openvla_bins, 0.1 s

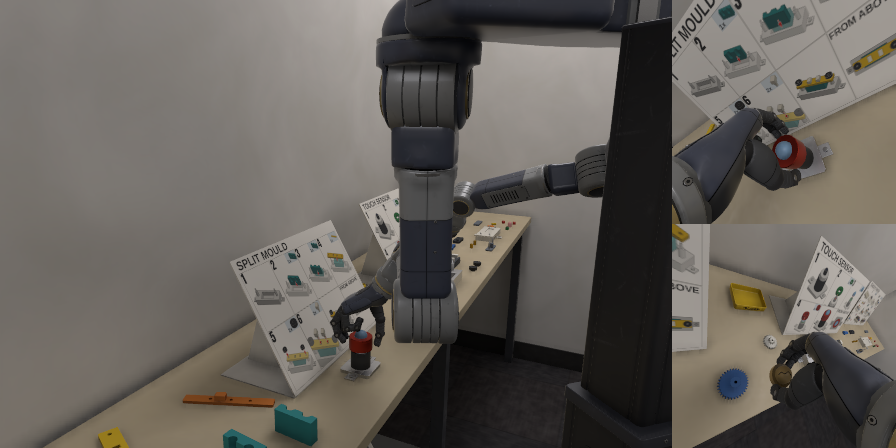R 254 118 1375, 0 97 23, -33 -22 92, 32, tips 15 23 124, 24 69 125, 6 71 125, -10 43 56, -22 42 51. L 54 250 1124, 1 97 24, 94 8 -33, 60, tips 15 -9 124, 24 -84 125, 6 -84 125, -10 -41 66, -21 -39 59. Base. Camera 580, 0 -97 -23

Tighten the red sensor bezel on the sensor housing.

128 128 128 128 128 128 46 128 128 128 128 128 128 128 128 128 128 128 128 128 128 128 128 128 128 127 87 119 159 128 128 128 128 128 128 128 128 128 128 128 128 128 128 128 128 128 128
